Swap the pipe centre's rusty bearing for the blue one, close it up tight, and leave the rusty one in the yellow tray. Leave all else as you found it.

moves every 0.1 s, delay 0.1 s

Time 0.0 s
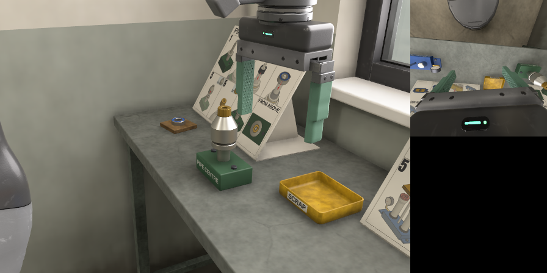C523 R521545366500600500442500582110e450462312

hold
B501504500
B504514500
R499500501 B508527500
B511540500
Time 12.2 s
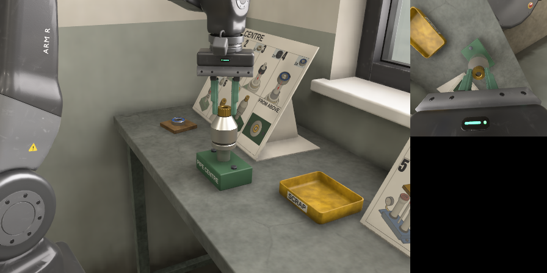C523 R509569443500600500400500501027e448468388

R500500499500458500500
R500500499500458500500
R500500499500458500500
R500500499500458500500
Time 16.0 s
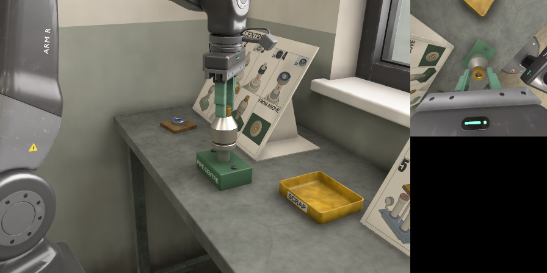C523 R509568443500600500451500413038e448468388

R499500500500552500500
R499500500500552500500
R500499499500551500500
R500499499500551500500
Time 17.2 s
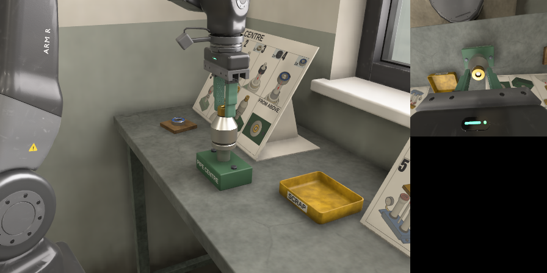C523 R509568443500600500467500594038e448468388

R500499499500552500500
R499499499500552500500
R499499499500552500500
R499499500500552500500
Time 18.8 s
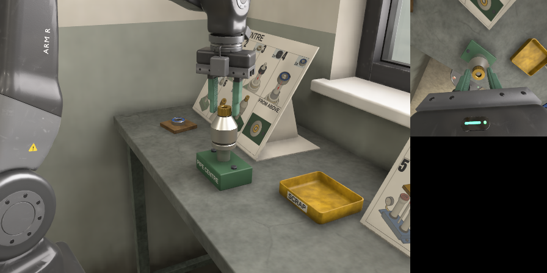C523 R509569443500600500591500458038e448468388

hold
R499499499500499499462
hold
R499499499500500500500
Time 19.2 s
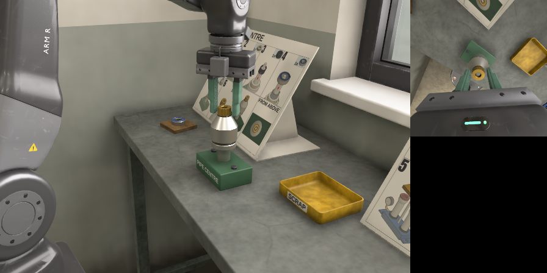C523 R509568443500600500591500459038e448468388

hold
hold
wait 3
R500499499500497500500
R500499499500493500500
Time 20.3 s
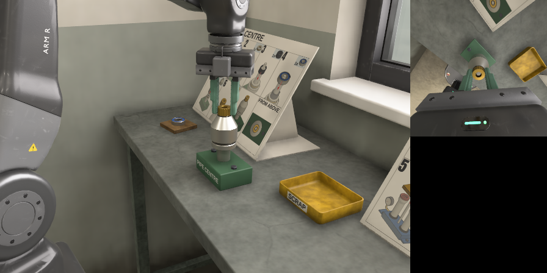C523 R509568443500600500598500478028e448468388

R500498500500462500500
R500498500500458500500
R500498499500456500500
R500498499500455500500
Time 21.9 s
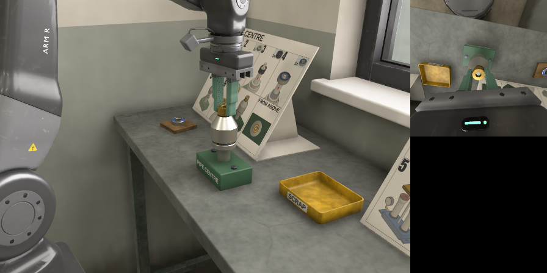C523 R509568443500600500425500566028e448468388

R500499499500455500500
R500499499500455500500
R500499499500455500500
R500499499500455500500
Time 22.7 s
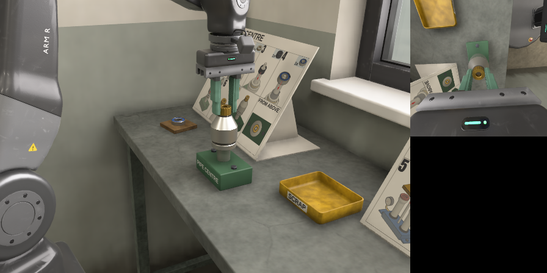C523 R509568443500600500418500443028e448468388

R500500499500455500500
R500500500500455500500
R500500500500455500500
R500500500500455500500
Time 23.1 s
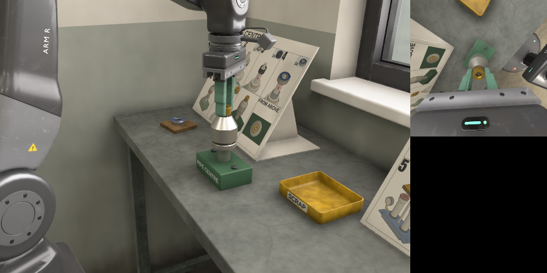C523 R509568443500600500463500407028e448468388

R500500500500455500500
R500500500500456500500
R500500500500460500500
R500500500500465500500
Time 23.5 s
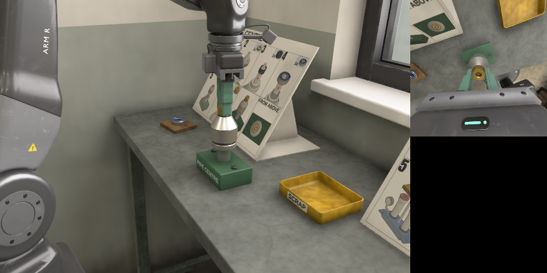C523 R509568443500600500526500404028e448468388

R500499500500472500500
R500499500500479500500
R500498500500486500500
R500498500500491500500
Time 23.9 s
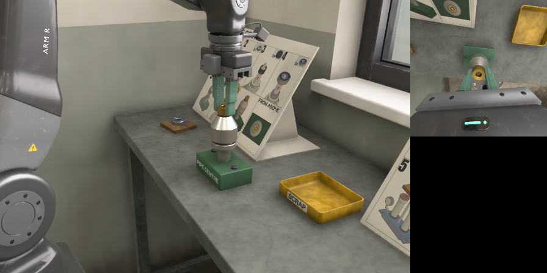C523 R509568443500600500560500420028e448468388

hold
R500498500500499500500
hold
hold
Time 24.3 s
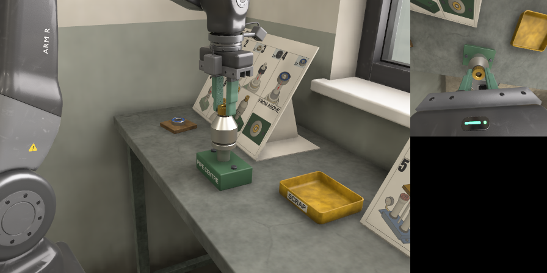C523 R509568443500600500565500424028e448468388

R500498500501500500514
R500498500501500500510
hold
hold
hold
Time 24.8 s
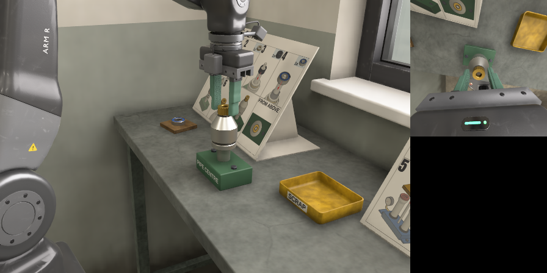C523 R509568443500600500565500424042e448468388

hold
R499500499500502500500
R499500499500505500500
R499500499500509500500
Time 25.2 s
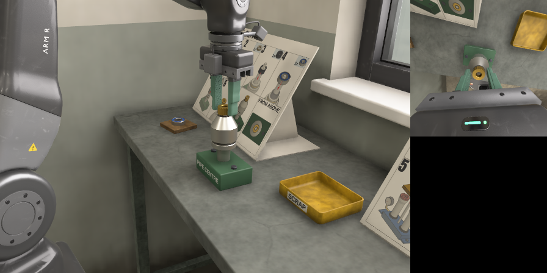C523 R509568443500600500564500423038e448468388

R500500499500514500500
R500499499500521500500
R500499499500528500500
R499500499500536500500
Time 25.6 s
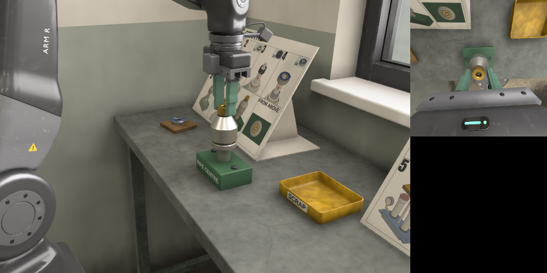C523 R509568443500600500542500409038e448468388

R499500500500544500500
R500499500500549500500
R500499499500551500500
R500499499500552500500
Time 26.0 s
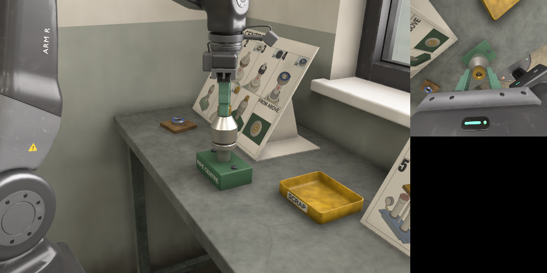C523 R509568443500600500478500402038e448468388

R499499499500552500500
R499499500500552500500
R499500500500552500500
R500500499500552500500
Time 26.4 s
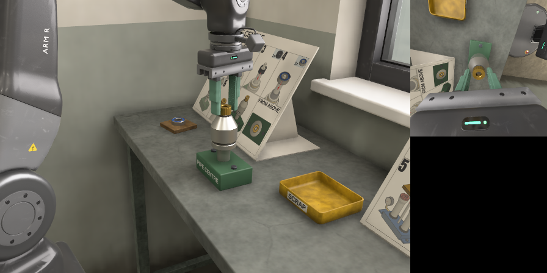C523 R509568443500600500417500445038e448468387

R500500498500552500500
R500499499500552500500
R499499500500552500500
R499499500500552500500
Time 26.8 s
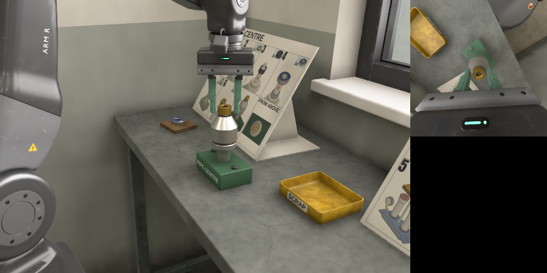C523 R509568443500600500402500518038e448468388

R499500499500552500500
R500500499500552500500
R500499499500551500500
R499499499500551500500
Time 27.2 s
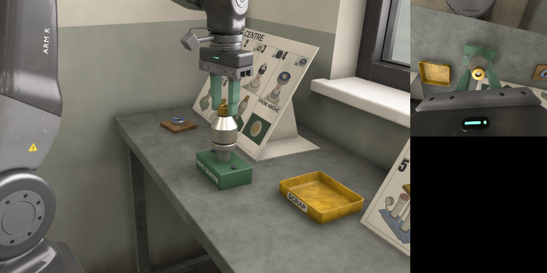C523 R509568443500600500442500581038e448468388

R499499499501552500500
R499499499501552500500
R500499499500552500500
R500500499500552500500
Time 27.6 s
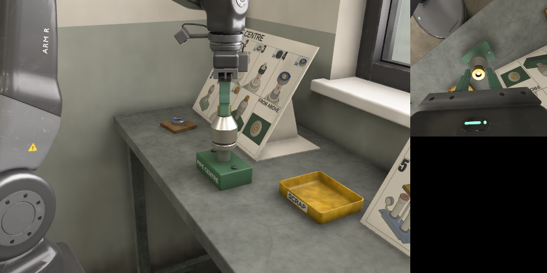C523 R509568443500600500523500597038e448468388

R500500499500552500500
R499500499500552500500
R499500499500552500500
R499500499500552500500
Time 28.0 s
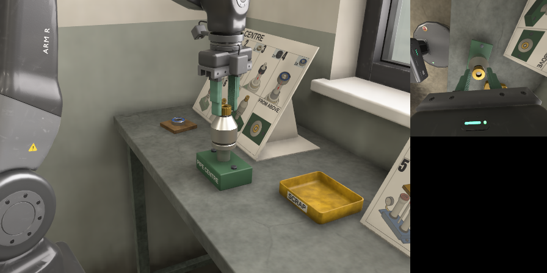C523 R509568443500600500579500562038e448468388

R500499499500552500500
R500499500500547500500
R500499500500540500500
R499499500500532499500
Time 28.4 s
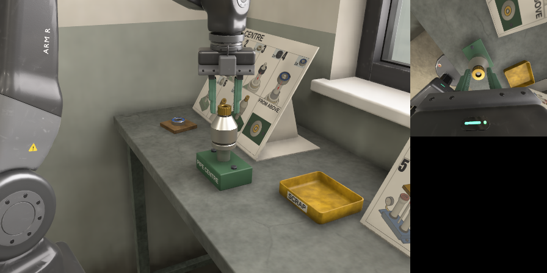C523 R509568443500600500600500495038e448468388

R499500499500525499500
R499500499500518500500
R500499499500511500500
R500499499500506500500
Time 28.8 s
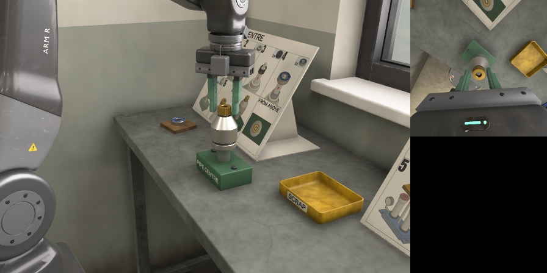C523 R509568443500600500592500462038e448468388

hold
hold
R500500500501500500462
hold
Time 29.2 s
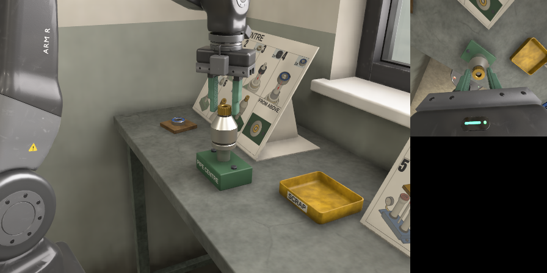C523 R509568443500600500591500459038e448468388

R499499499500500500500
hold
hold
hold
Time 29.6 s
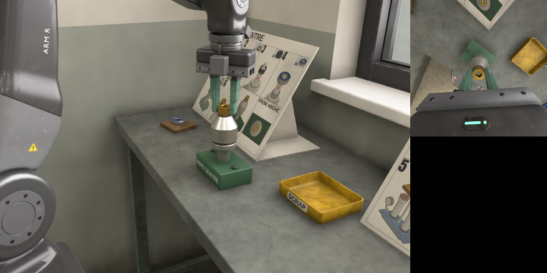C523 R509568443500600500591500458028e448468388

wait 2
R500499499500497500500
R500499499500493500500
R500498499500488500500
R500498499500483500500
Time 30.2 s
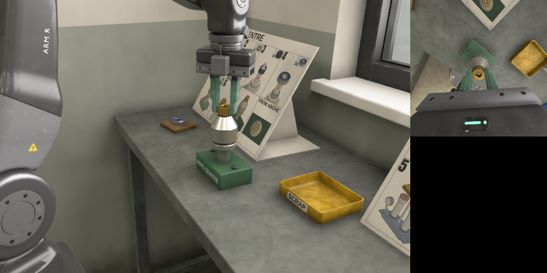C523 R509568443500600500594500465028e448468388

R500498499500476500500
R500498499500469500500
R499498499500462500500
R499498499500458500500
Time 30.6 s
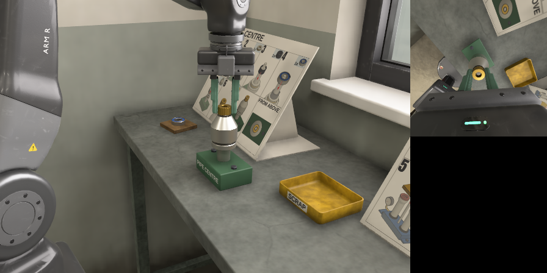C523 R509568443500600500600500503028e448468388

R499498499500456500500
R500498499500455500500
R500498499500455500500
R500498499500455500500
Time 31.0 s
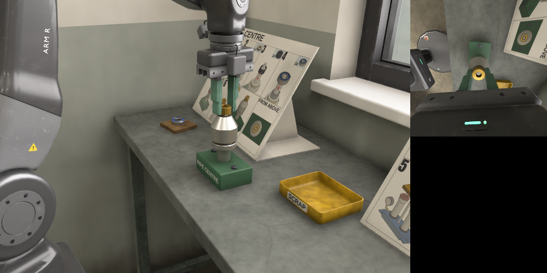C523 R509568443500600500572500569028e448468388

R500498499500455500500
R500498499500455500500
R500499499500455500500
R500499499500455500500
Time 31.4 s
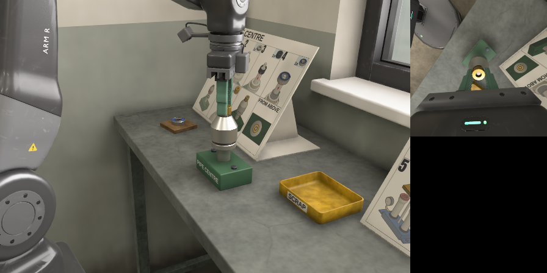C523 R509568443500600500522500598028e448468388

R500499499500455500500
R500499499500455500500
R500499499500455500500
R500499499500455500500
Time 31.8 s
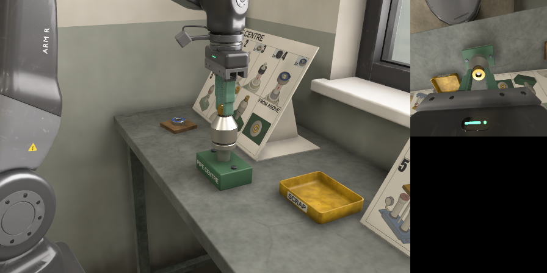C523 R509568443500600500457500590028e448468388

R500498499500455500500
R500498500500455500500
R500498500500455500500
R500499500500455500500
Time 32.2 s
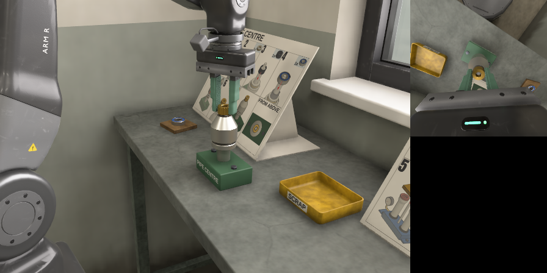C523 R509568443500600500407500537028e447468387

R500499500500455500500
R500499499500455500500
R500499499500455500500
R500499499500455500500
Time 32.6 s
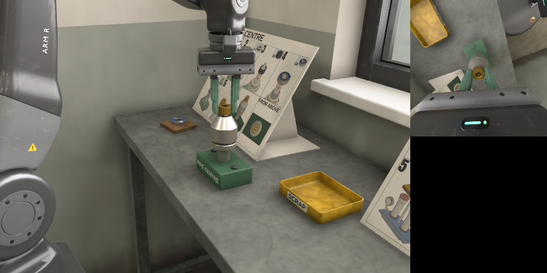C523 R509568443500600500402500480028e447468387

R500499499500455500500
R500499500500455500500
R500499500500455500500
R500499500500455500500
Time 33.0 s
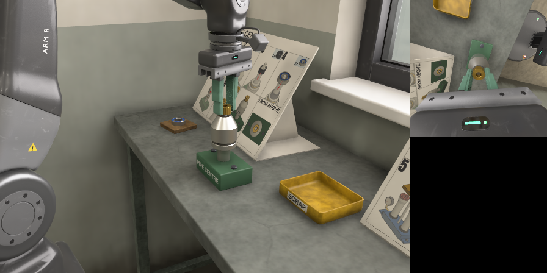C523 R509568443500600500435500424028e448468387

R500499500500455500500
R500499500500455500500
R500499500500455500500
R500499500500456500500
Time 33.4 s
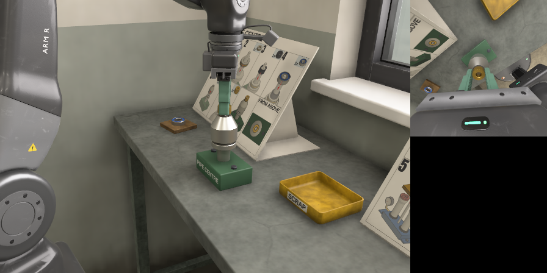C523 R509568443500600500495500400028e448468387

R500499500500460500500
R500499500500465500500
R500499500500472500500
R500499500500479500500
